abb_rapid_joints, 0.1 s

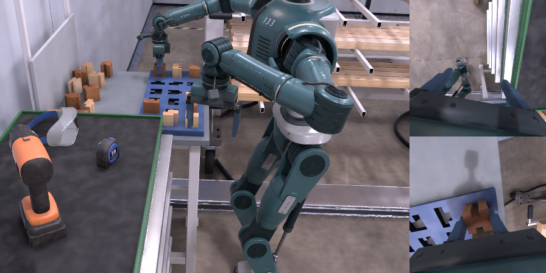R joints 69 69 -85 79 -95 75 14, 458 -480 50, -1 0 -100, -6 -100 0, 46. L joints 109 88 -96 133 -81 99 -64, 301 340 233, 0 0 -100, 94 -34 0, 110. Torso joints 460. Base. Camera 408 1358 825, -7 -85 -52, -100 6 4
T_ROB_R: MoveAbsJ [69.3,69.0,-85.1,78.9,-94.6,74.8,13.7], vmax, fine, tool0;
T_ROB_R: g_MoveTo 45.5;
T_ROB_L: MoveAbsJ [108.8,88.1,-96.1,133.1,-80.8,98.7,-64.5], vmax, fine, tool0;
T_ROB_L: g_MoveTo 110.0;
Set_torso [459.5];
Set_base [0.0,0.0,0.0];

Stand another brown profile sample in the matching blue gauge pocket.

T_ROB_R: MoveAbsJ [69.1,68.9,-85.2,78.8,-94.7,74.4,13.7], vmax, fine, tool0;
T_ROB_R: g_MoveTo 40.8;
